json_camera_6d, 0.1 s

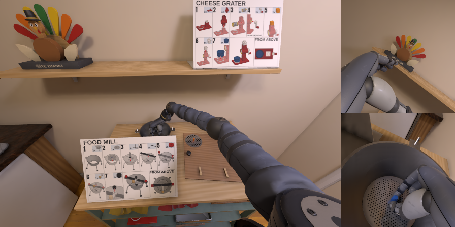R -96 152 745, 0 94 35, -100 -1 2, 1, tips 15 35 124, 16 56 125, 7 45 63, -10 43 56, -22 42 51. L -428 30 124, 51 -42 75, 79 57 -22, 96, tips 15 12 123, 21 -106 124, 4 -106 125, -13 -107 122, -28 -104 102. Base. Camera 646, 0 -81 -58
{"right": {"position": [-0.096, 0.152, 0.745], "rotation": [-0.018, 0.354, -0.935, -1.000, -0.006, 0.017], "gripper": 0.001, "thumb": [0.015, 0.035, 0.124], "index": [0.016, 0.056, 0.125], "middle": [0.007, 0.045, 0.063], "ring": [-0.010, 0.043, 0.056], "little": [-0.022, 0.042, 0.051]}, "left": {"position": [-0.428, 0.030, 0.124], "rotation": [0.338, -0.707, -0.621, 0.790, 0.572, -0.221], "gripper": 0.096, "thumb": [0.015, 0.012, 0.123], "index": [0.021, -0.106, 0.124], "middle": [0.004, -0.106, 0.125], "ring": [-0.013, -0.107, 0.122], "little": [-0.028, -0.104, 0.102]}, "base": [0.000, 0.000, 0.000]}

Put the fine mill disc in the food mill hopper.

{"right": {"position": [-0.096, 0.152, 0.746], "rotation": [-0.019, 0.355, -0.935, -1.000, -0.006, 0.018], "gripper": 0.000, "thumb": [0.016, 0.043, 0.122], "index": [0.017, 0.049, 0.122], "middle": [0.007, 0.045, 0.063], "ring": [-0.010, 0.043, 0.055], "little": [-0.021, 0.042, 0.051]}, "left": {"position": [-0.429, 0.030, 0.124], "rotation": [0.338, -0.707, -0.621, 0.790, 0.572, -0.221], "gripper": 0.096, "thumb": [0.015, 0.012, 0.123], "index": [0.021, -0.106, 0.124], "middle": [0.004, -0.106, 0.125], "ring": [-0.013, -0.107, 0.122], "little": [-0.028, -0.104, 0.102]}, "base": [0.000, 0.000, 0.000]}
